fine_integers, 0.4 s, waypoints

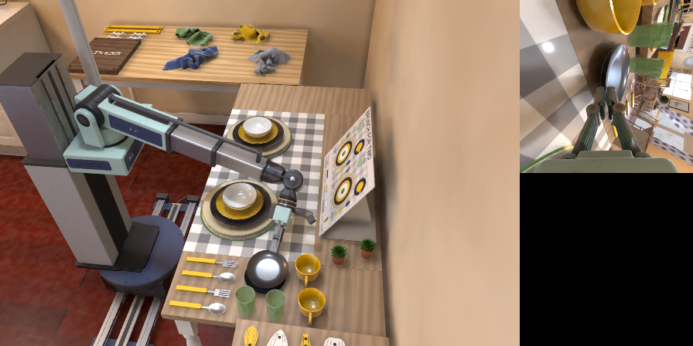R 732 -369 49, -19 -79 -58, -14 -56 81, 3. Camera 855 -1214 1181, -13 72 -68, 99 14 -4
73227,-36941,4891,21771,-2570,-1302,271

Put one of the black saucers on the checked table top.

73327,-36518,4603,21513,-2530,-1322,1667
